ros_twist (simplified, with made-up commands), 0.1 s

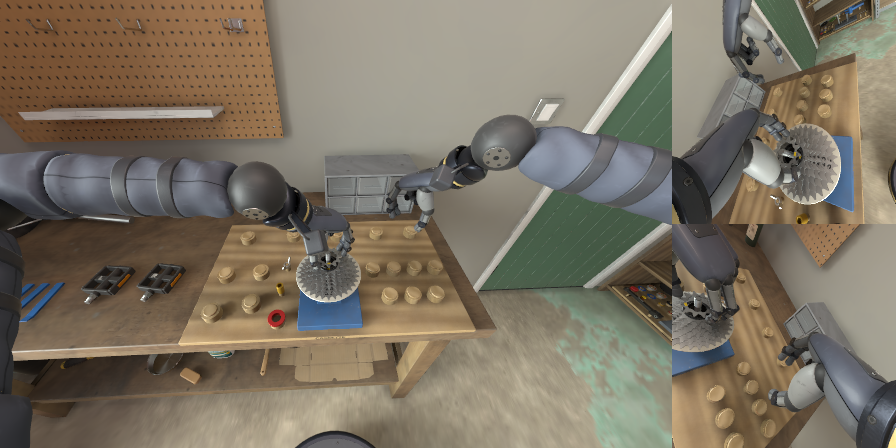R 522 -139 225, 0 -1 -100, 76 65 -1, 47, tips 15 15 124, 24 78 125, 7 78 125, -10 41 66, -21 39 59. L 440 25 189, 2 2 -100, -65 76 0, 50, tips 16 -13 125, 24 -77 126, 6 -79 126, -10 -41 63, -21 -39 57. Base. Camera 134 3 543, 75 3 -66, 3 -100 0

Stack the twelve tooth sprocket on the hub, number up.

right_twist: {linear: {x: 0.000, y: 0.000, z: 0.000}, angular: {x: 0.00, y: 0.00, z: 0.00}}
right_gripper: {position: 0.047}
right_thumb: {thumb_x: 0.000, thumb_y: 0.000, thumb_z: 0.000}
right_index: {index_x: 0.000, index_y: 0.000, index_z: 0.000}
right_middle: {middle_x: 0.000, middle_y: 0.000, middle_z: 0.000}
right_ring: {ring_x: 0.000, ring_y: 0.000, ring_z: 0.000}
right_little: {little_x: 0.000, little_y: 0.000, little_z: 0.000}
left_twist: {linear: {x: -0.006, y: -0.001, z: -0.020}, angular: {x: 0.00, y: 0.00, z: 0.00}}
left_gripper: {position: 0.035}
left_thumb: {thumb_x: 0.000, thumb_y: 0.000, thumb_z: 0.000}
left_index: {index_x: 0.000, index_y: 0.000, index_z: 0.000}
left_middle: {middle_x: 0.000, middle_y: 0.000, middle_z: 0.000}
left_ring: {ring_x: 0.000, ring_y: 0.000, ring_z: 0.000}
left_little: {little_x: 0.000, little_y: 0.000, little_z: 0.000}
cmd_vel: {linear: {x: 0.000, y: 0.000}, angular: {z: 0.00}}
